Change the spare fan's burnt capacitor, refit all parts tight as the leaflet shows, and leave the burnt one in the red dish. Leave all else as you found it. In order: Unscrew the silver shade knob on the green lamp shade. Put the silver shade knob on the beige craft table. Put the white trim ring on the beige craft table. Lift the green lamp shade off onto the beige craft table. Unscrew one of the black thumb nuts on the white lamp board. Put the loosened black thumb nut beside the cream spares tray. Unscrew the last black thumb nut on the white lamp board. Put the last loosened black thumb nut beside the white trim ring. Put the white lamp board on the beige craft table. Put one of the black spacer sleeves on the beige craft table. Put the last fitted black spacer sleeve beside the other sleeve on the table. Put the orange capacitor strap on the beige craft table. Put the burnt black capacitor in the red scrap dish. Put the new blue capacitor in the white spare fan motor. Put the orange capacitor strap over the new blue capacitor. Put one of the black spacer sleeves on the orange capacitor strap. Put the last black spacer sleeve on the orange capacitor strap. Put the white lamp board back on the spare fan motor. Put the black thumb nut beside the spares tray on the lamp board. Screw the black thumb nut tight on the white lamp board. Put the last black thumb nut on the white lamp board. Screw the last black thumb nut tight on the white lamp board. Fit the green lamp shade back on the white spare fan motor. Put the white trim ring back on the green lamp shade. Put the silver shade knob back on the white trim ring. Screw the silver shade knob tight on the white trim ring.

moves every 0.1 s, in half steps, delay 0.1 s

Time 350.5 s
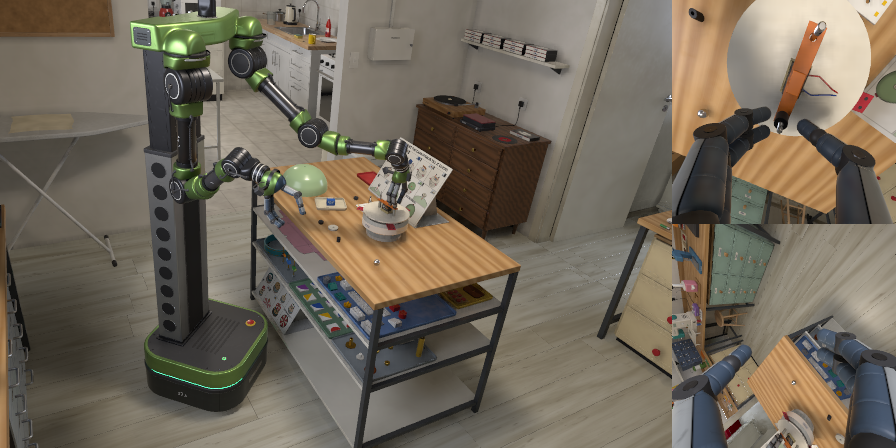C527 R480687623555578471425562522072t500455645i512544647m488544647e383702692 L581726749495600494563507578028t500523645i512478647m488477647e490667768

L496504501
hold
hold
hold
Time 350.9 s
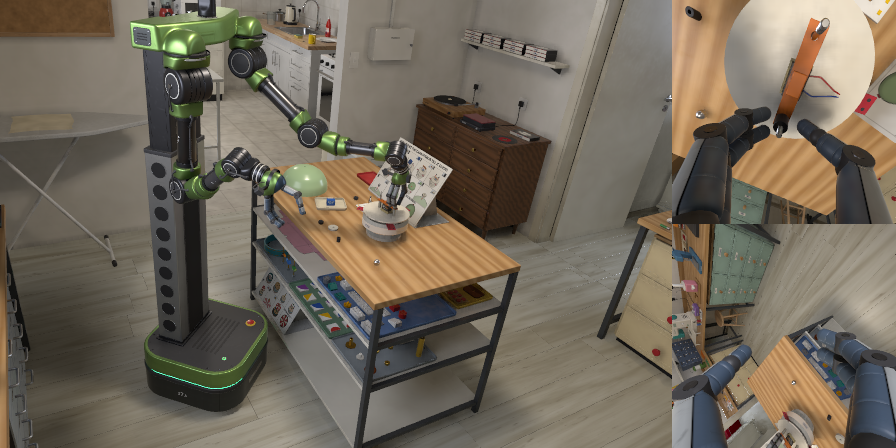C527 R480687623555578471425562522072t500455645i512544647m488544647e383702692 L581728749496600494563507578028t500523645i512478647m488477647e490667768

Lt500496500i500504500m500505500
L499498502t500489500i500511500m500512500
Lt500497499i500503499m500503499
Lt500498500i500503500m500503500
Lt500499500i500501500m500501500
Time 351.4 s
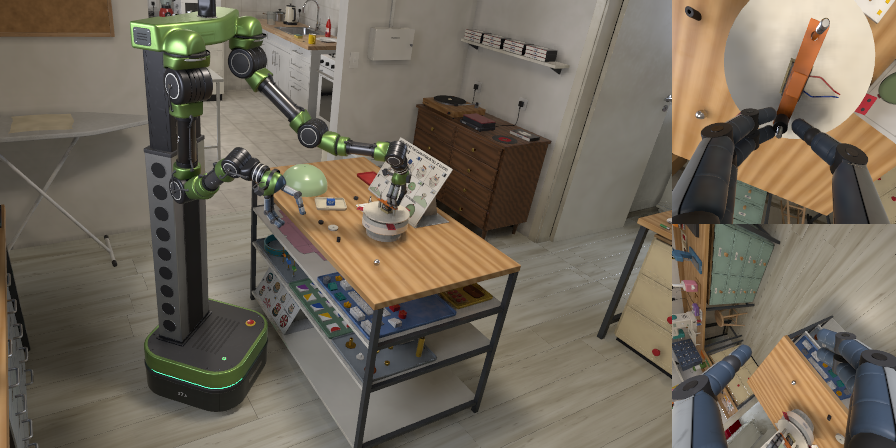C527 R480687623555578471425562522072t500455645i512544647m488544647e383702692 L581728749496600494563507578015t500516645i512484647m488485647e490667768

Lt500495499i500504499m500505499
Lt500498500i500503500m500503500
Li500501500m500501500
Lt500497499i500503499m500503499
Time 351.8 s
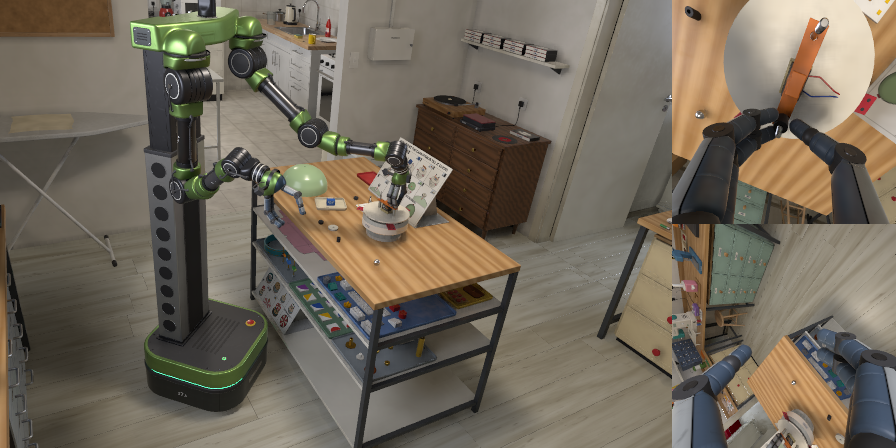C527 R480687623555578471425562522072t500455645i512544647m488544647e383702692 L581728749496600494563507578011t500514645i512486646m488487646e490667768

Lt500493497i500505498m500506498
Lt500491497i500507498m500507498
Lm500506498
Lm500506498
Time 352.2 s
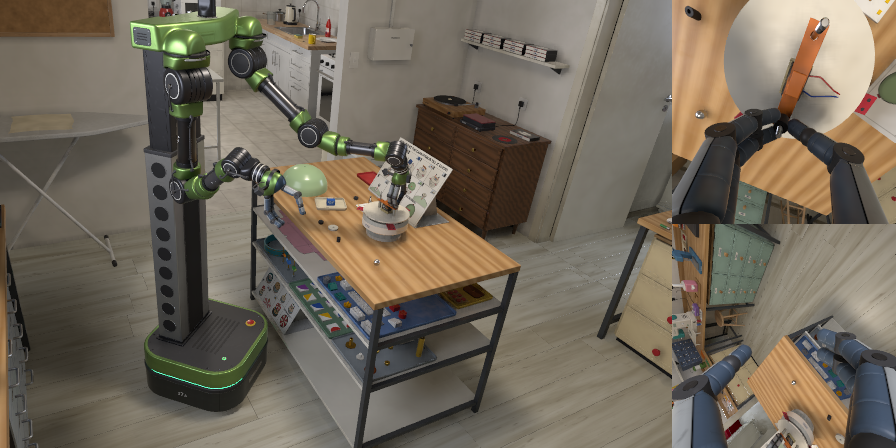C527 R480687623555578471425562522072t500455645i512544647m488544647e383702692 L581728749496600494563507578006t500511644i512488646m488489646e490667768

L496496501i500506498
L496494501i500507498m500506498
L496490501
L498486501
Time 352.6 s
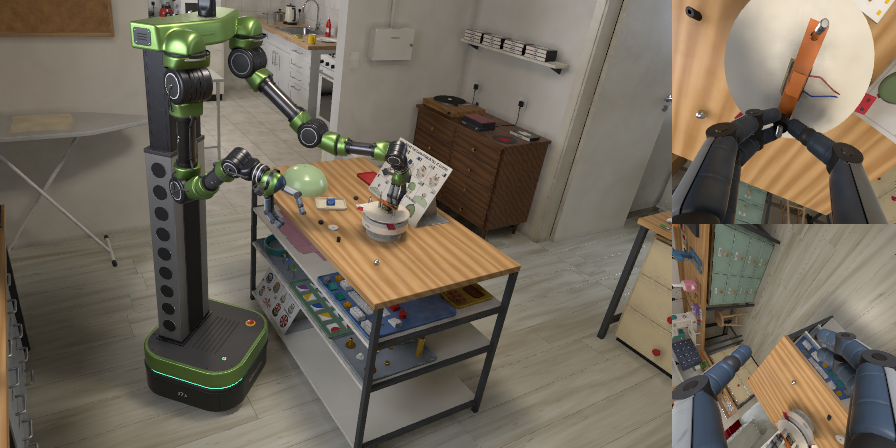C527 R480687623555578471425562522072t500455645i512544647m488544647e383702692 L581727749496600494563507578005t500511644i512488646m488489646e490667768

L499480502
L499474502
L497468503
L496462501
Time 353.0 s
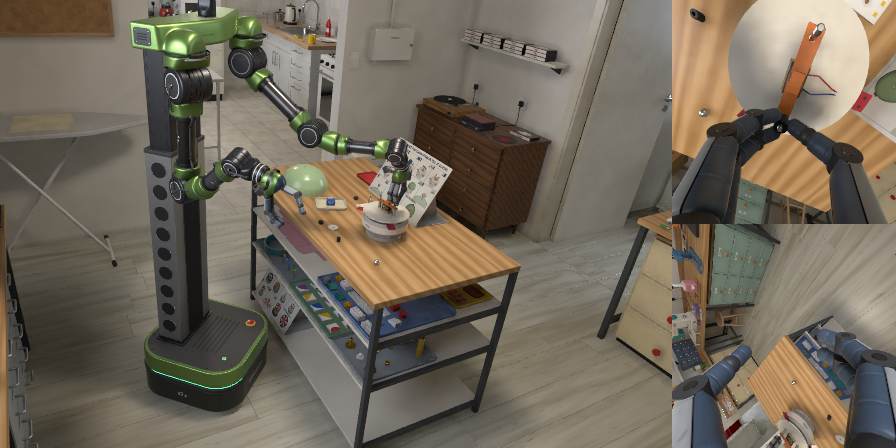C527 R480687623555578471425562522072t500455645i512544647m488544647e383702692 L581725749496600494563507578005t500511644i512488646m488489646e490667768

L496456501
L498454501
L498464501
L498476501
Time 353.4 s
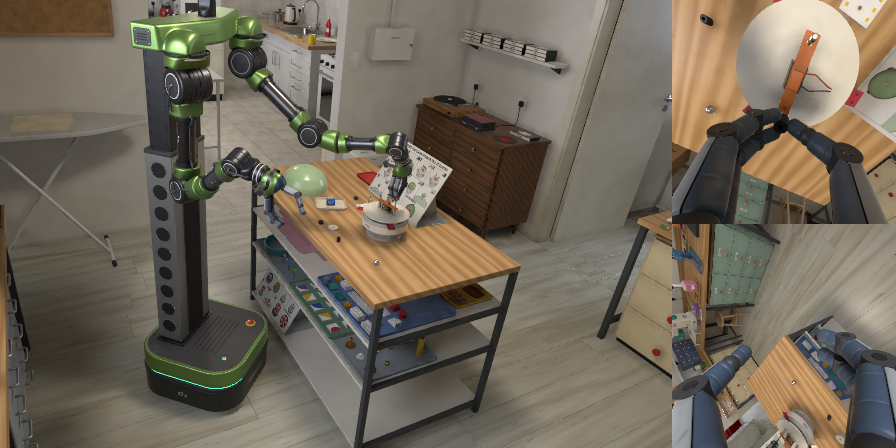C527 R480687623555578471425562522072t500455645i512544647m488544647e383702692 L581718749496600494563507578005t500511644i512488646m488490646e490667768

hold
hold
hold
hold
L473484484
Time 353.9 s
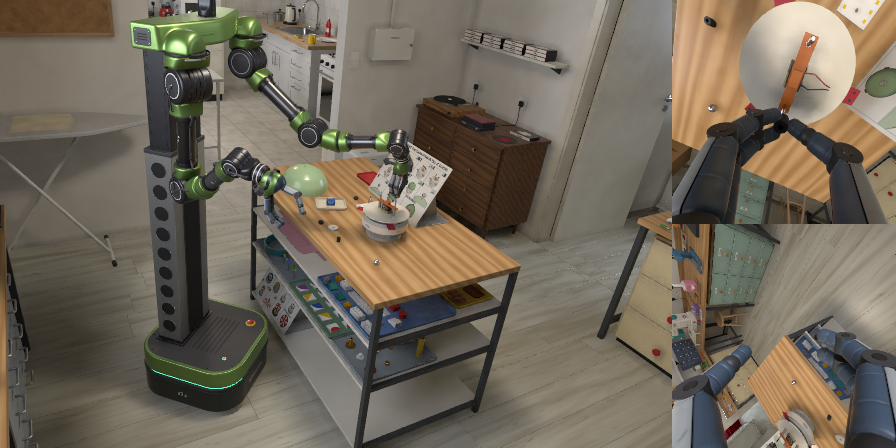C527 R480687623555578471425562522072t500455645i512544647m488544647e383702692 L581716749496600494563507578005t500511644i512488646m488490646e490667768

L448476466
L419498443
L401532431499502502500
L394566424
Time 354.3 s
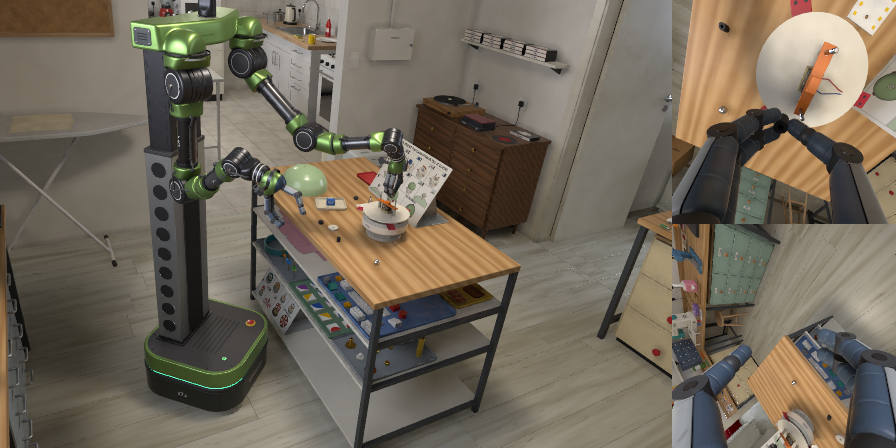C527 R480687623555578471425562522072t500455645i512544647m488544647e383702692 L573715743496600494563507578005t500511644i512488646m488490646e486671766

L394584424
L396596428
L399604431
L407612435
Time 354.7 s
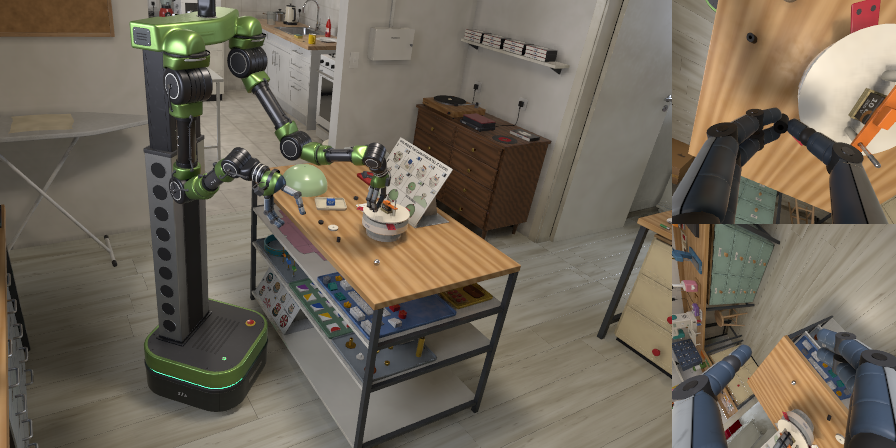C527 R480687622555578471425562522072t500455645i512544647m488544647e383702692 L556728731495600494563508577005t500511644i512488646m488490646e474680764

L414616440
L430604452499500502500
L445584463
L460564473
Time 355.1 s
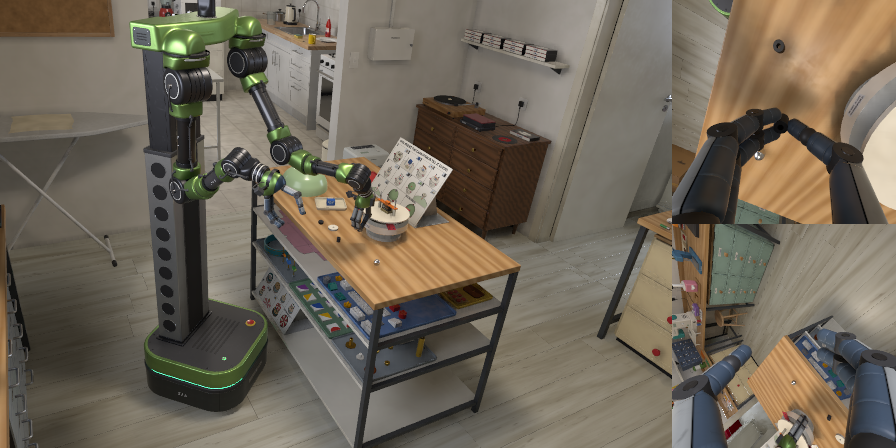C527 R480687622555578471425562522072t500455645i512544647m488544647e383702692 L544745722494600494563509577005t500511644i512488646m488490646e465685762

L468552479
L476540486
L482530488
L488520493t500493498i500507497
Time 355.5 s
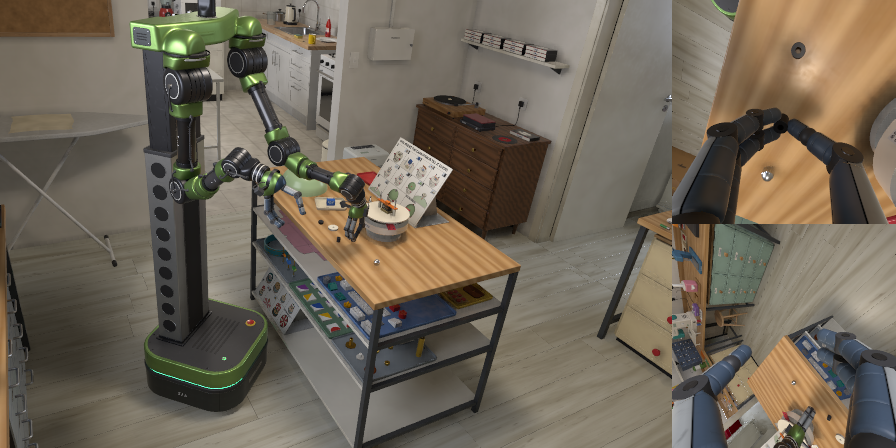C527 R480687622555578471425562522072t500455645i512544647m488544647e383702692 L539754718494600493563509577005t500511644i512489646m488490646e463686761

L491512496
hold
hold
hold
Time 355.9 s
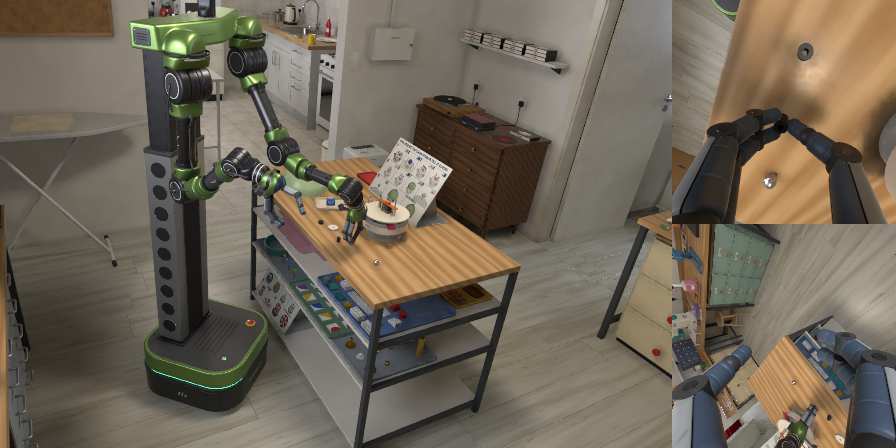C527 R480687622555578471425562522072t500455645i512544647m488544647e383702692 L538756717494600493563509577005t500511645i512489646m488490646e462686760

hold
L498510501499500496500
L500522500500500494500
L498530501
L498528501
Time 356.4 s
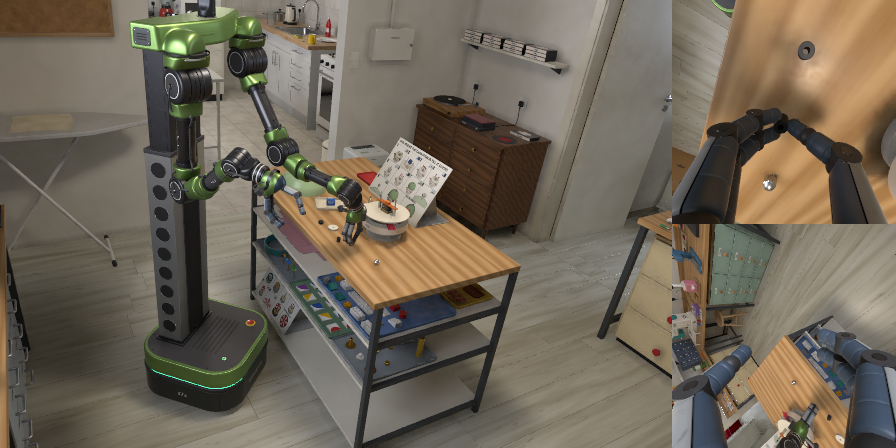C527 R480687622555578471425562522072t500455645i512544647m488544647e383702692 L538758717495600493563508577005t500511645i512489646m488490646e462687761

L498524501
L500516500
L501510502
L501506502
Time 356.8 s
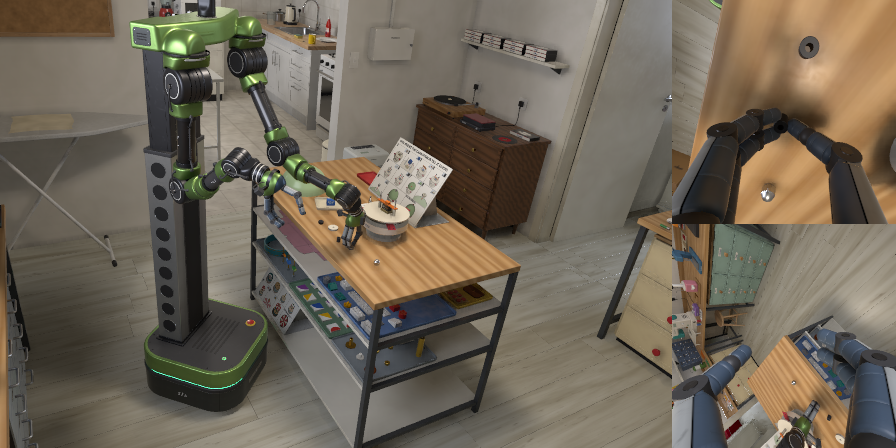C527 R480687622555578471425562522072t500455645i512544647m488544647e383702692 L538762717496600493563507577005t500511645i512489646m488490646e462686760

hold
hold
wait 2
Lt500496498i500504498m500503499
Lt500501500i500501500m500501500
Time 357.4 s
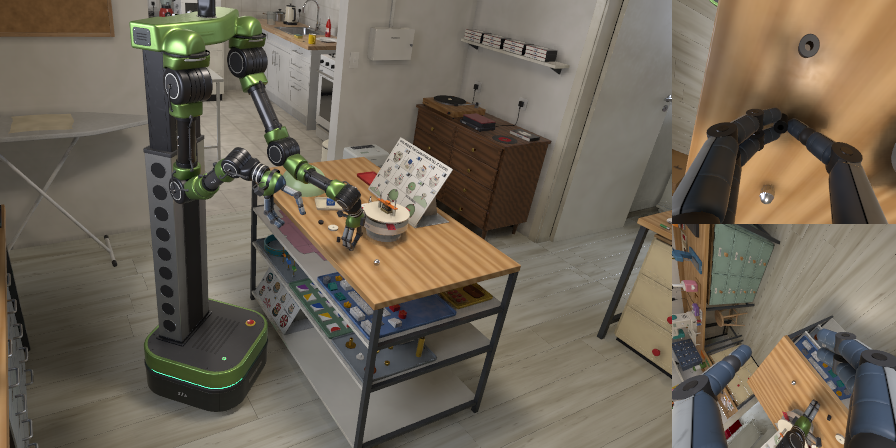C527 R480687622555578471425562522072t500455645i512544647m488544647e383702692 L538763717496600493563507577005t500511645i512489646m488490646e462686760

Lt500502500i500499500m500498500
Lt500503500i500497500m500497500
Lt500503500i500496500m500496500
Lt500508500i500491500m500491500
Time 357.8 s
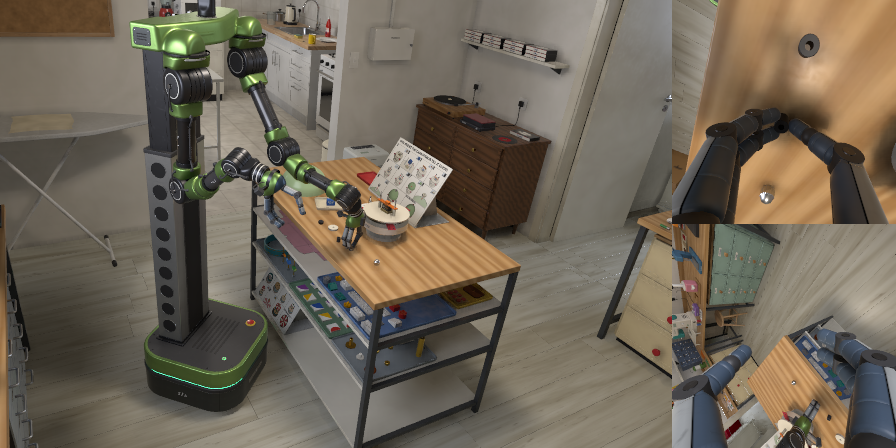C527 R480687622555578471425562522072t500455645i512544647m488544647e383702692 L538763717496600493563507577009t500514645i512487646m488488646e462686760

Lt500510500i500491500m500490500
hold
Li500496500m500495500
hold
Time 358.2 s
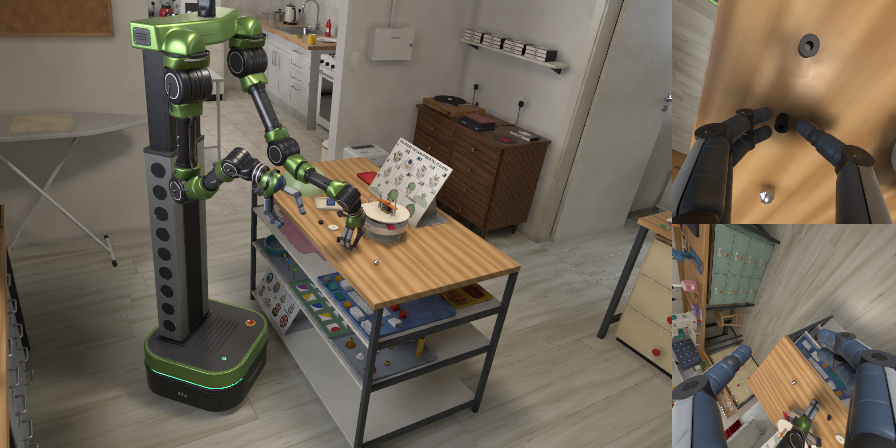C527 R480687622555578471425562522072t500455645i512544647m488544647e383702692 L538763717496600493563507577027t500523645i512478646m488479646e462686760

L498492501
L496484501
L499464502
L499440504
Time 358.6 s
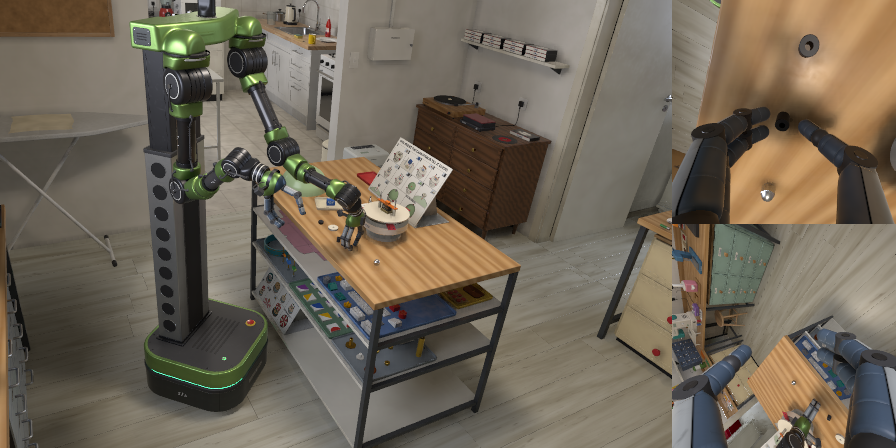C527 R480687622555578471425562522072t500455645i512544647m488544647e383702692 L538762717496600493563507577031t500525645i512477646m488476646e462686760

L510410516500502500500
L525384533500504500500
L543368553500508500500
L559362569500512500500
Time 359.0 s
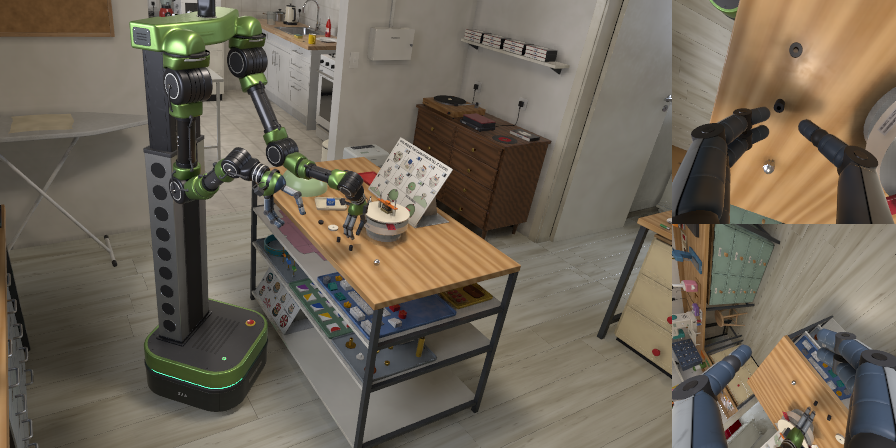C527 R480687622556578471425562522072t500455645i512544647m488544647e383702692 L540748720497600493564507576031t500525645i512477646m488476646e461688762

L571370583502514501500
L580382595502516501500
L590402607502518499500
L599422617502520499500
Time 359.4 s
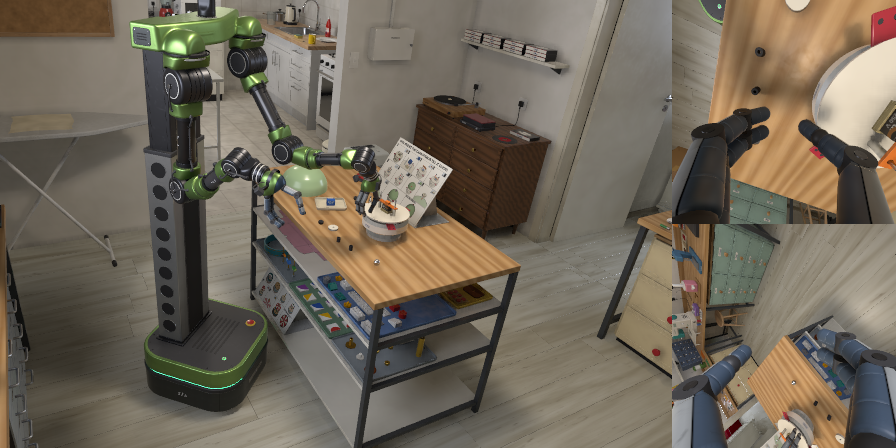C527 R480687622556578471425562522072t500455645i512544647m488544647e383702692 L552728732496600494570507571031t500525645i512477646m488476646e466686765

L593448612502520499500
L580470595504516499500
L561488575501512498500
L548498558501510498500
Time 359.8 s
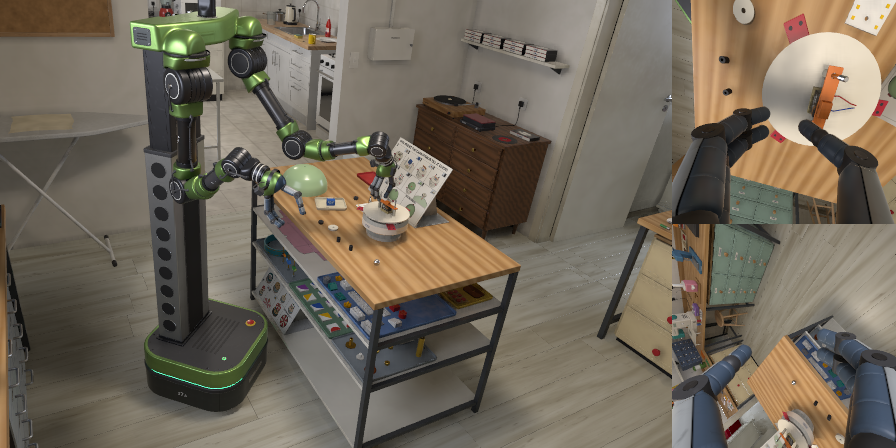C527 R480687623555578471425562522072t500455645i512544647m488544647e383702692 L566720749495600496577507564031t500525645i512477646m488476646e475682770

L537500546
L527500534502506499500
L519500526
L510500516
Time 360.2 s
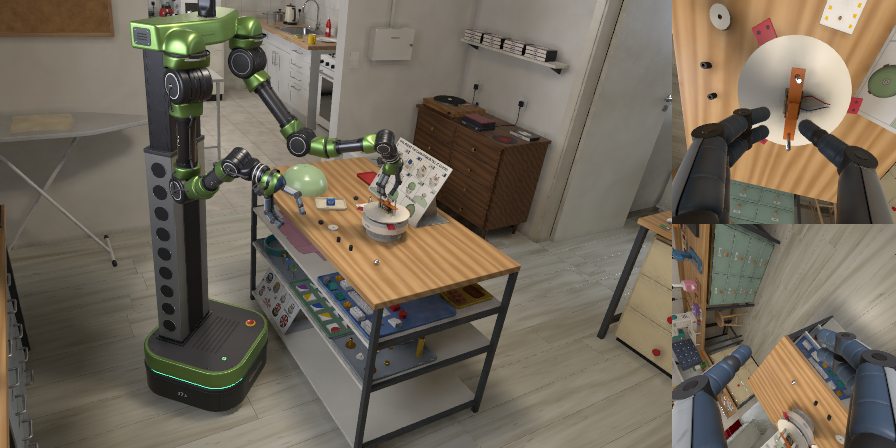C527 R480687623555578471425562522072t500455645i512544647m488544647e383702692 L572720756495600496579506561031t500525645i512477646m488476646e479679773

L507500511499502498500
L502500506
hold
hold
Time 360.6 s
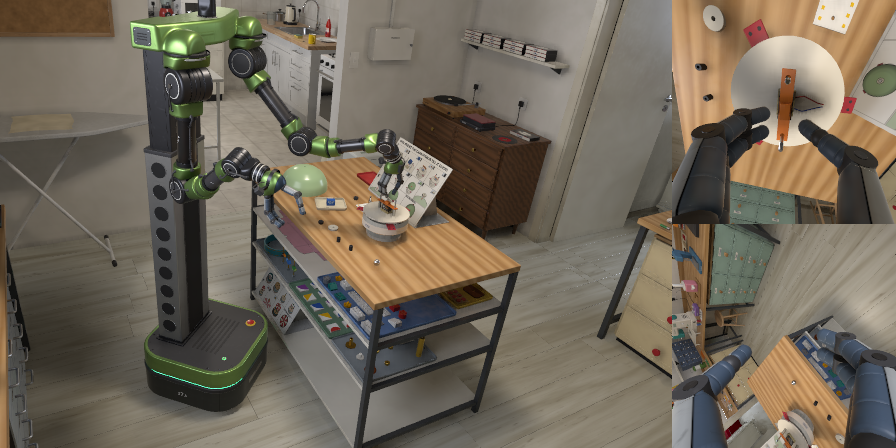C527 R480687623555578471425562522072t500455645i512544647m488544647e383702692 L574720757495600496580506560031t500525645i512477646m488476646e480679774

L499516502
L499534502
L497544505
L499542502
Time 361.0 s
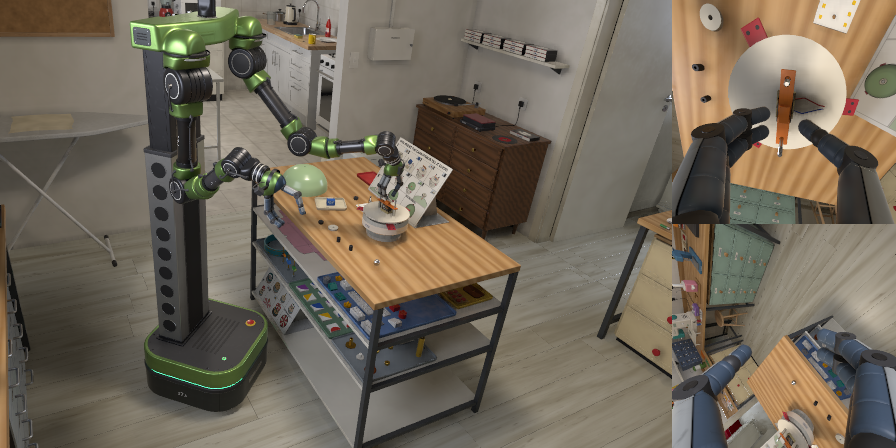C527 R480687623555578471425562522072t500455645i512544647m488544647e383702692 L574723757495600496580506560031t500525645i512477646m488476646e480679774

L497534503
L498524501
L496516501
L498508501
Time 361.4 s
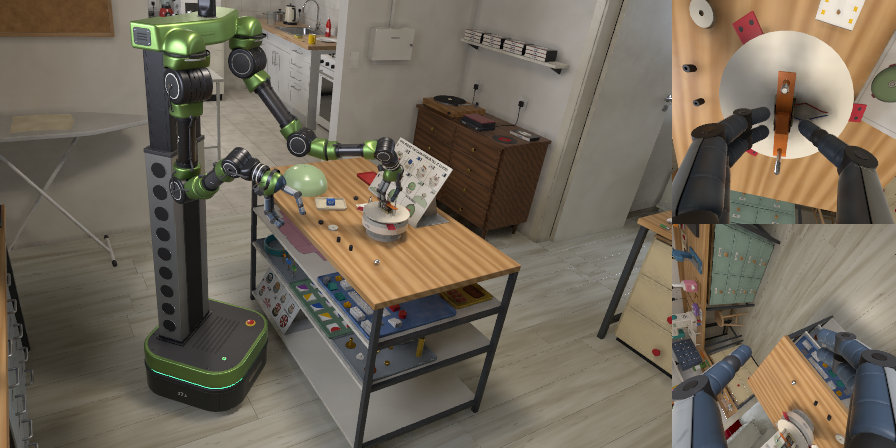C527 R480687623555578471425562522072t500455645i512544647m488544647e383702692 L574729758495600496580506560031t500525645i512477646m488476646e479680775

L498504501
hold
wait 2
Lt500493500i500508500m500508500
Lt500490500i500511500m500511500
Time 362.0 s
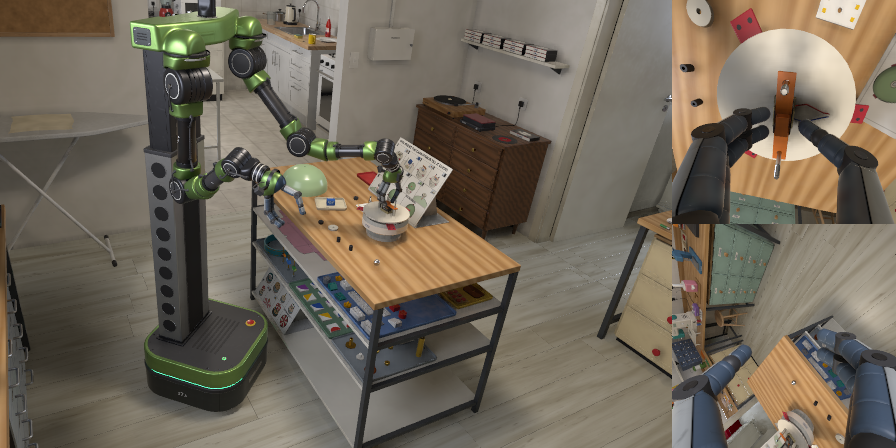C527 R480687623555578471425562522072t500455645i512544647m488544647e383702692 L574730758496600496580506560031t500525645i512477646m488476646e479680775

Lt500492500i500507500m500507500
Lt500493498i500506498m500506498
Lt500482492i500514494m500514494
Lt500473485i500522490m500522490
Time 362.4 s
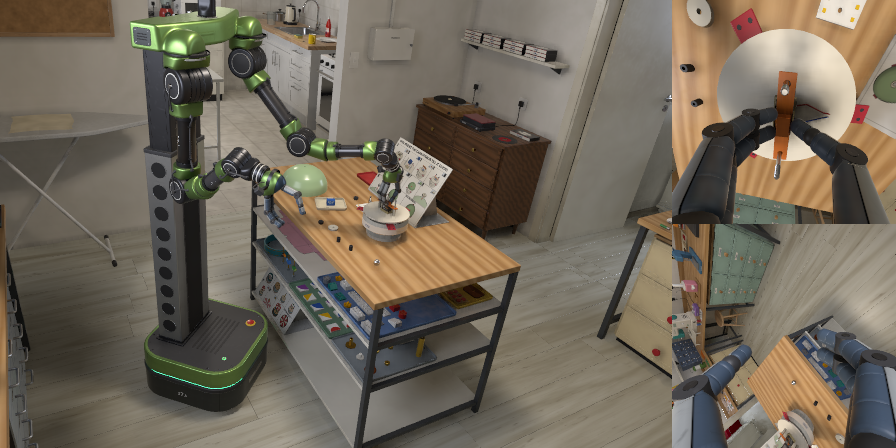C527 R480687623555578471425562522072t500455645i512544647m488544647e383702692 L574730758496600496580506560013t500515644i512485646m488485646e479680775

Lt500476486i500522490
Lt500477487m500522490
L498496501t500478488i500522490
L498494501
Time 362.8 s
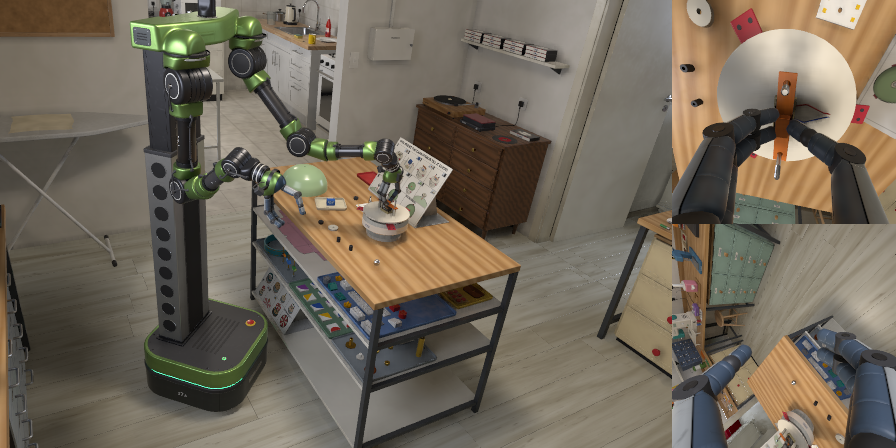C527 R480687623555578471425562522072t500455645i512544647m488544647e383702692 L574730758495600496580506560007t500511642i512486645m488486645e479680775

L498492501
L498488501
L498482501
L498476501
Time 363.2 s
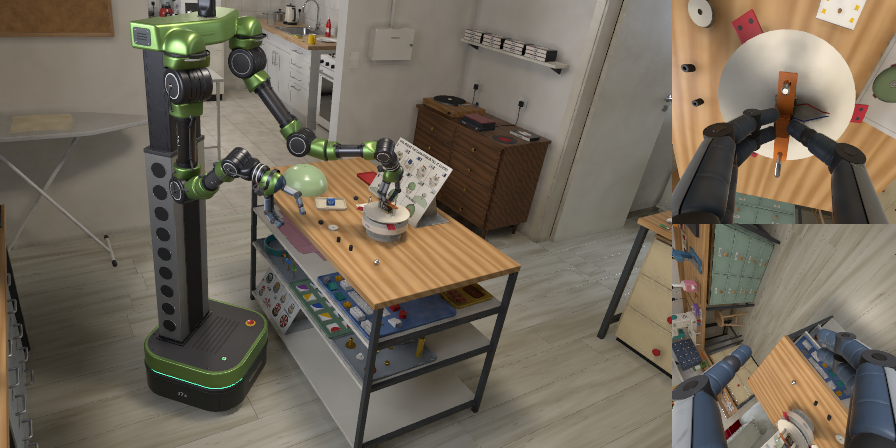C527 R480687623555578471425562522072t500455645i512544647m488544647e383702692 L574729757495600496580506560007t500511642i512486645m488486645e479680775

L499472502
L499468502
L499466502
L499464502
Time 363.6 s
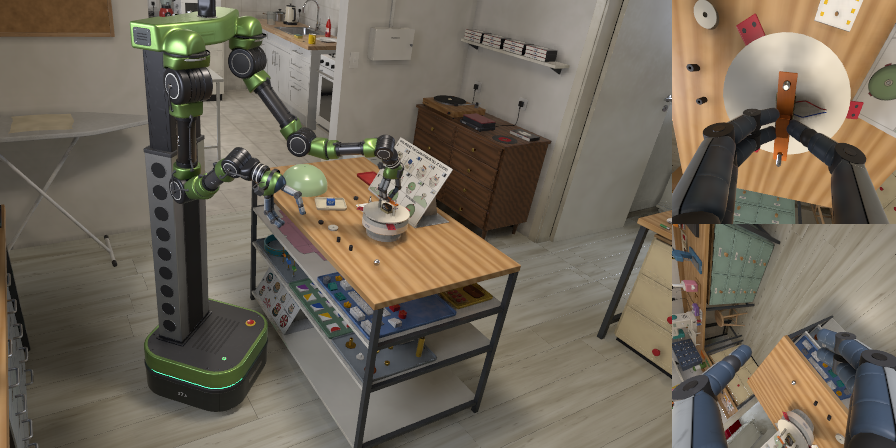C527 R480687623555578471425562522072t500455645i512544647m488544647e383702692 L574725758496600496580506560007t500511642i512486645m488486645e479680775

L499464502
L499464502t500479489
L498468501
L498478501
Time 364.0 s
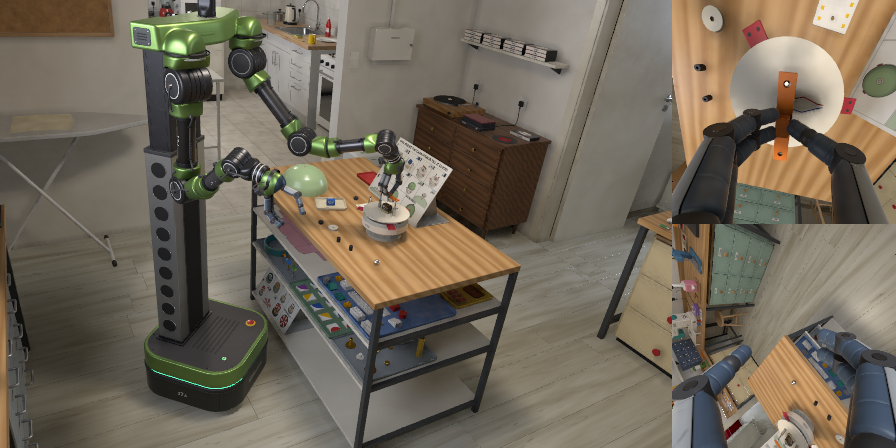C527 R480687623555578471425562522072t500455645i512544647m488544647e383702692 L574720758496600496580506560007t500511642i512486645m488487645e480679774

hold
hold
L498496501
hold
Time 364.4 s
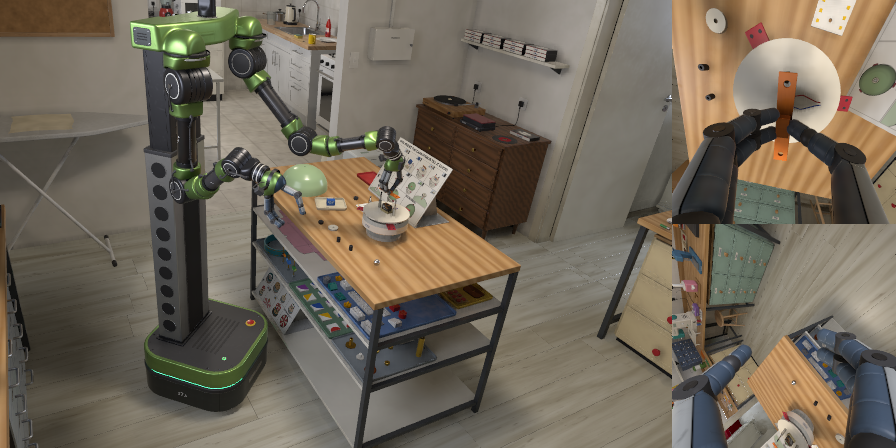C527 R480687623555578471425562522072t500455645i512544647m488544647e383702692 L574717758496600496580506560007t500511642i512487645m488487645e481679774

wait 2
L469482516501502502500
L439468535501504502500
L399470557499508502500t500480490
L370488573497512503500
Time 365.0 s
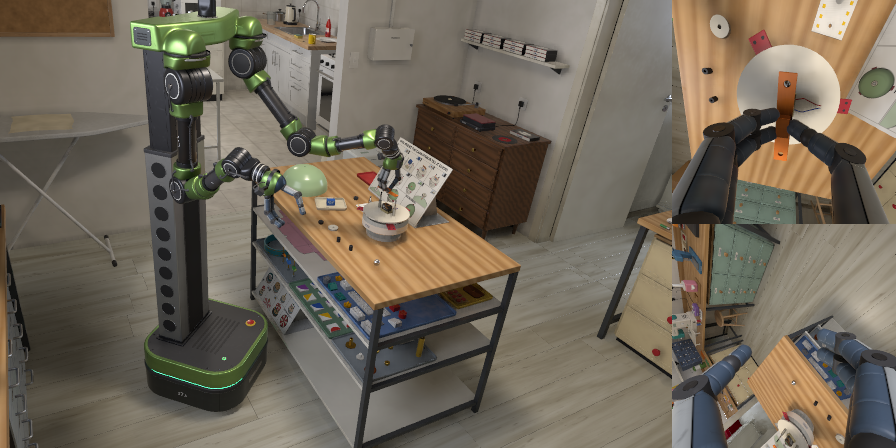C527 R480687622555578471425562522072t500455645i512544647m488544647e383702692 L571715759495600497580506559007t500511642i512487645m488487645e478681775

L353522579497514503500
L352554582499514502500
L362586575499512502500
L377612567499510504500
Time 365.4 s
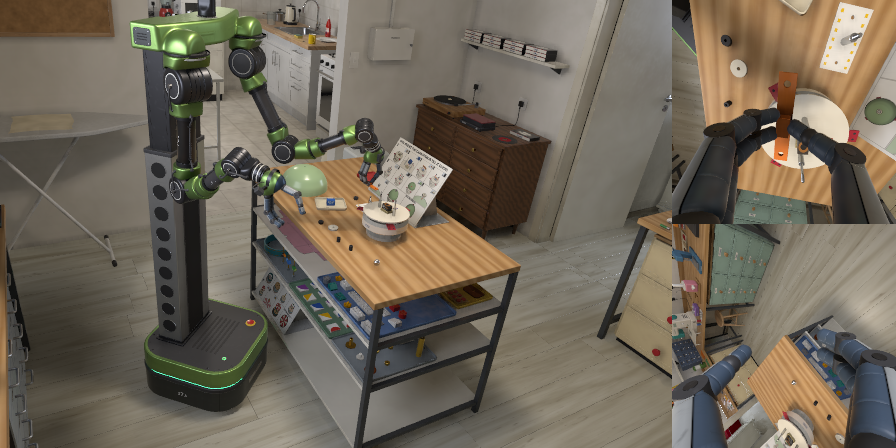C527 R480687623556578471425562522072t500455645i512544647m488544647e383702692 L550717771494600495584507554007t500512643i512487645m488487645e461693783

L397634556499510504500
L416644544499508502500t500480490i500521490m500520490
L442632530499506502500
L461610518
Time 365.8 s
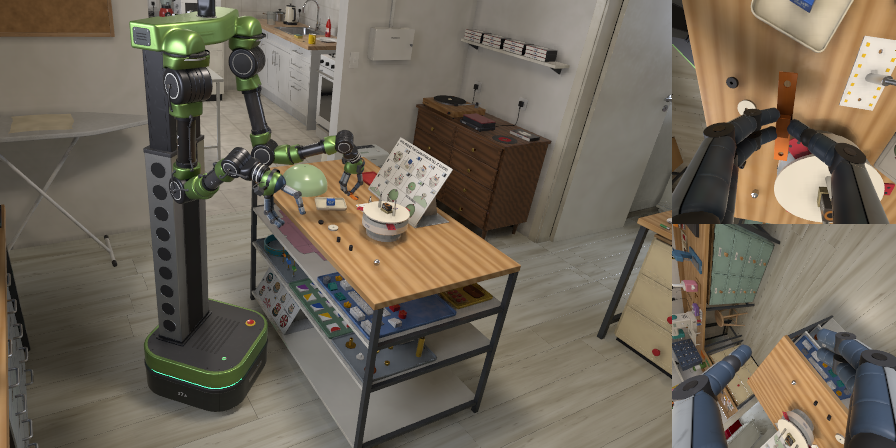C527 R480687623555578471425562522072t500455645i512544647m488544647e383702692 L533736781492600495587509549007t500512643i512487645m488487645e439700789

L476586512500502500500
L486570508
L489554507
L493538504
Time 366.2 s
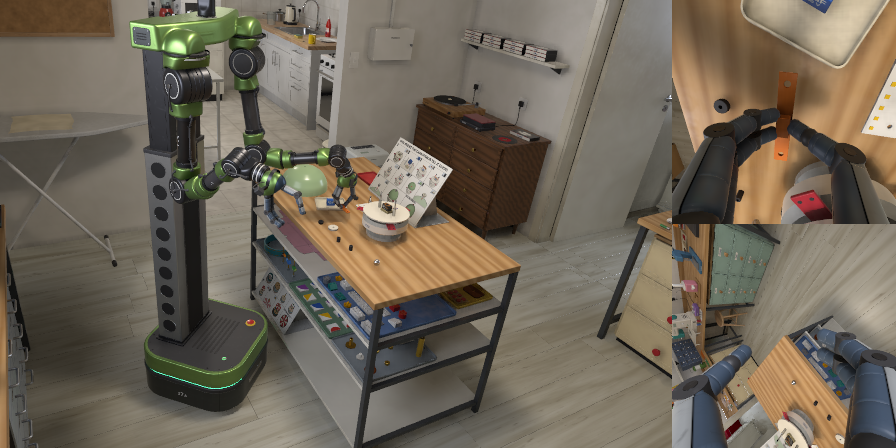C527 R480687623555578471425562522072t500455645i512544647m488544647e383702692 L528752783491600495587510547007t500512643i512487645m488487645e432702791

L495524503
L495516503
hold
hold
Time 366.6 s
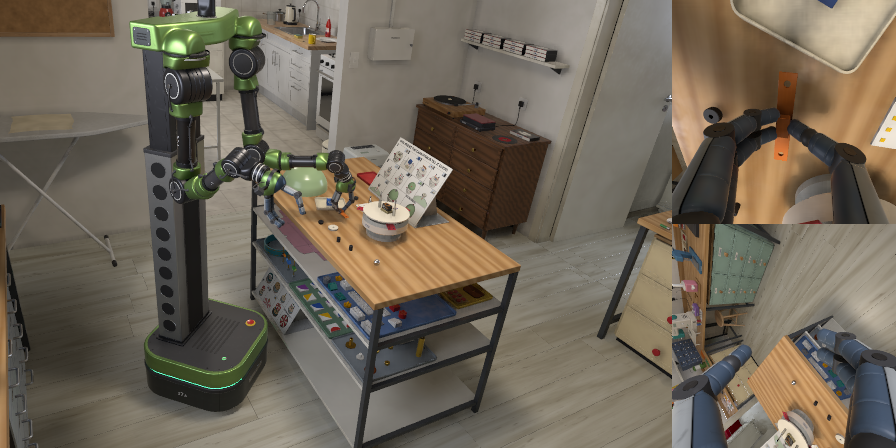C527 R480687623555578471425562522072t500455645i512544647m488544647e383702692 L527757784492600495588510547007t500512643i512487645m488487645e431702791

L498500501t500481491
hold
hold
L498512501
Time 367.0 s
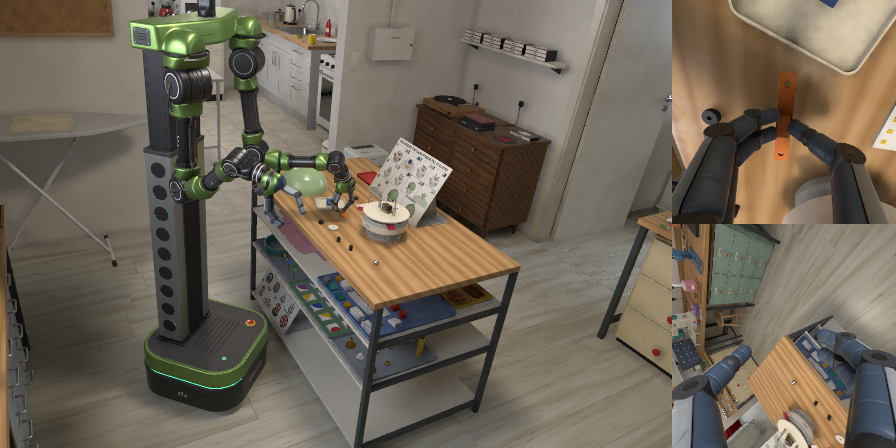C527 R480687623555578471425562522072t500455645i512544647m488544647e383702692 L527758784492600495588510547007t500512643i512487645m488487645e431702791

L498524501499500498500
L498532501
L500530500
L500524500
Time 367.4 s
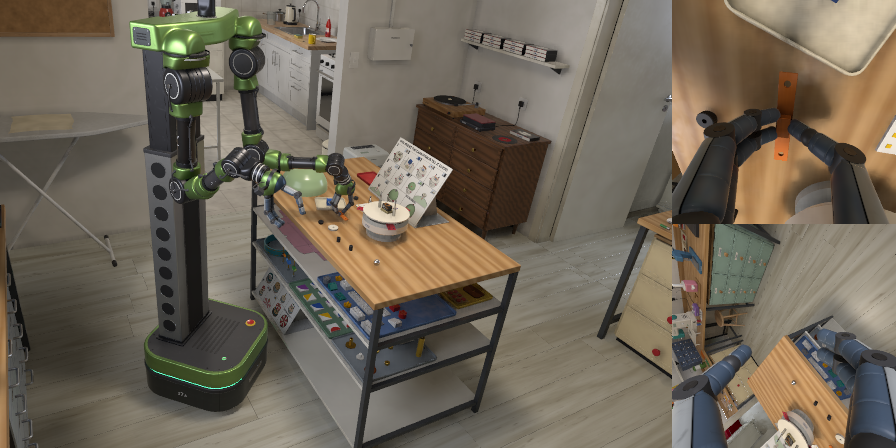C527 R480687623555578471425562522072t500455645i512544647m488544647e383702692 L527761784492600495588509547008t500512643i512487645m488487645e430702791

L500518500
hold
L498506501
hold
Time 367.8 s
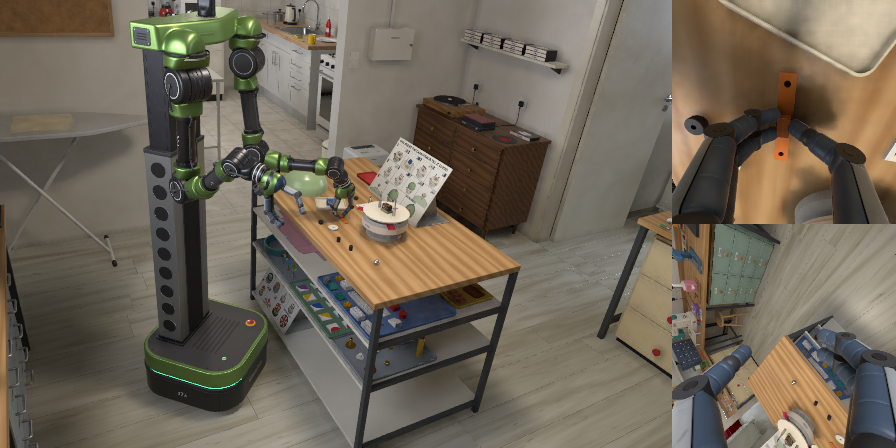C527 R480687623555578471425562522072t500455645i512544647m488544647e383702692 L527764784492600495588509547008t500512643i512487645m488487645e431702791

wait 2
Lt500490496i500510496m500510496
Lt500499500i500501500m500501500
Lt500502500i500499500m500499500
Lt500503500i500498500m500498500
Lt500504500i500497499m500497499
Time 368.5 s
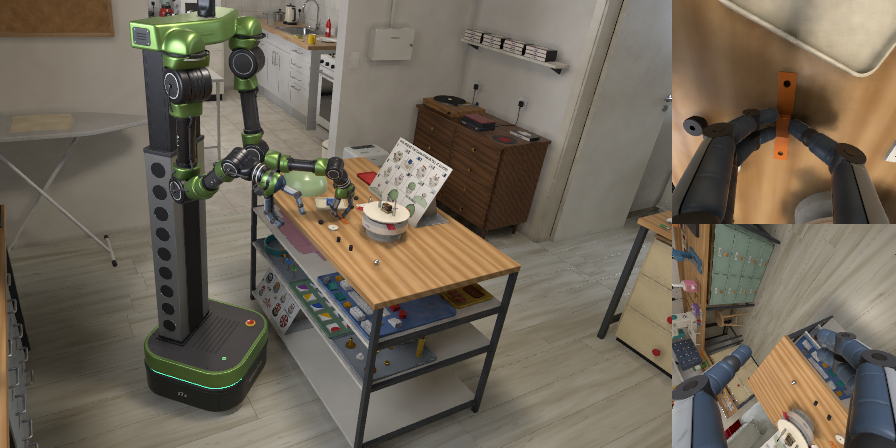C527 R480687623555578471425562522072t500455645i512544647m488544647e383702692 L527764784493600495588509547011t500513643i512485646m488485646e431702791

Lt500510501i500491500m500492500
Lt500517502i500487500m500487500
Lt500520502i500489501m500489501
Lt500519502
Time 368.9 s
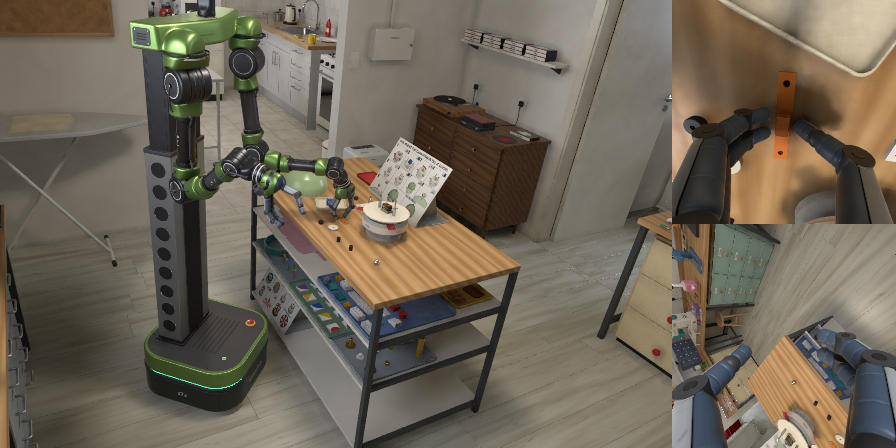C527 R480687623555578471425562522072t500455645i512544647m488544647e383702692 L527764784493600495588509547030t500522643i512475646m488476646e431702791

Lt500515502
L499500502t500512502
L499490502
L498468501t500507502
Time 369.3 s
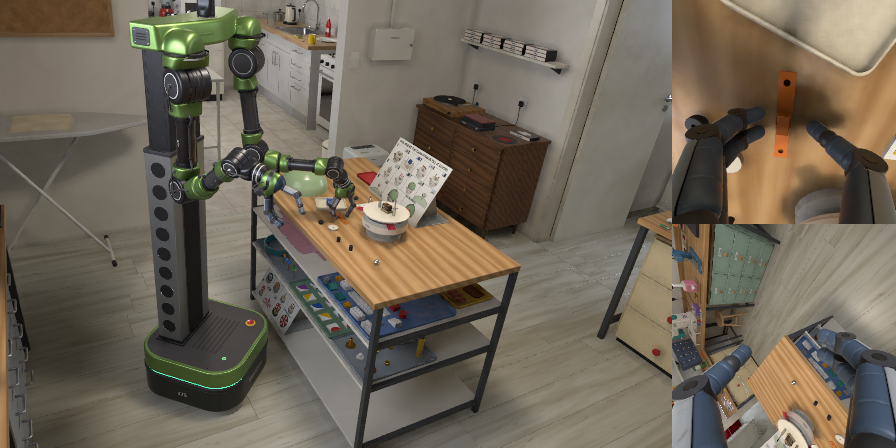C527 R480687622556578471425562522072t500455645i512544647m488544647e383702692 L527764784493600495588508547046t500535645i512471646m488472646e431702791

L501434498t500503501
L516398490t500493500
L536368478500496500500t500490499
L559352466502494499500
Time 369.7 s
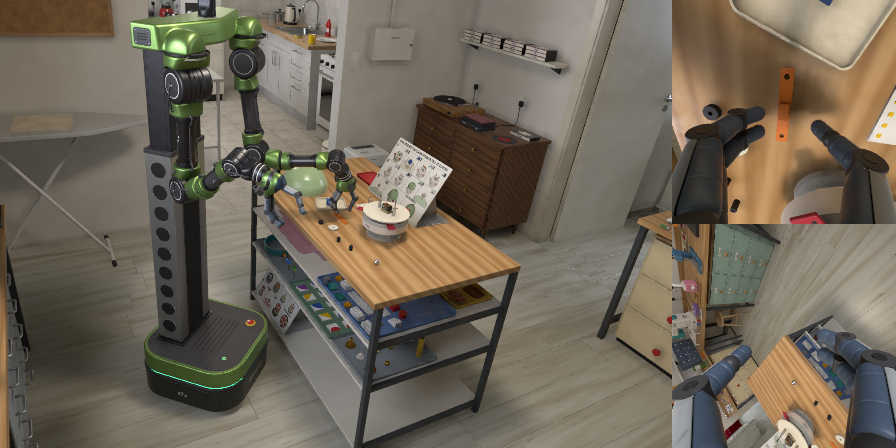C527 R480687623555578471425562522072t500455645i512544647m488544647e383702692 L529753783493600495588509547048t500537646i512471646m488472646e431702791

L579348455501492498500
L594350447501492498500t500498500
L603356442501490498500
L615372433503490497500
